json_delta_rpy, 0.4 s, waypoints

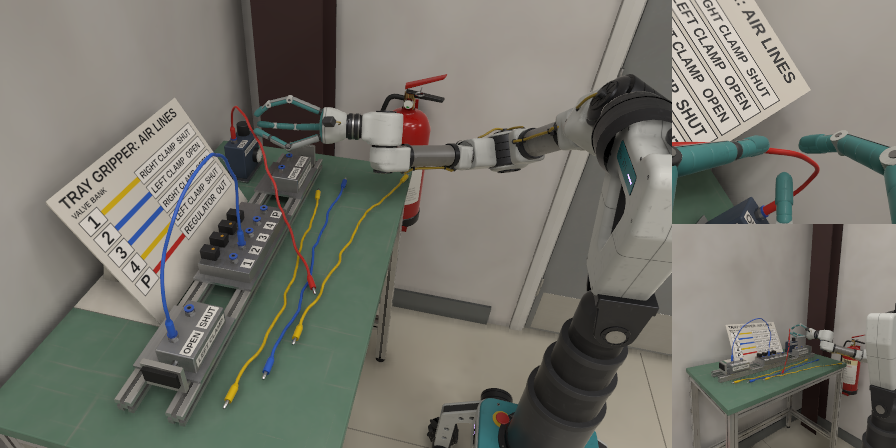R 779 -224 209, 98 17 -2, 17 -88 45, 30, tips 0 -21 199, 18 11 199, -18 11 200. Camera 331 738 740, 21 -76 -62, -96 -27 1

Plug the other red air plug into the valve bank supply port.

{"arm": {"position": {"x": -27.7, "y": 74.2, "z": 29.7}, "rotation": {"roll": -21.6, "pitch": -14.2, "yaw": 26.9}, "index": {"index_x": -0.1, "index_y": -0.1, "index_z": 0.0}, "middle": {"middle_x": 0.1, "middle_y": 0.1, "middle_z": 0.0}}}
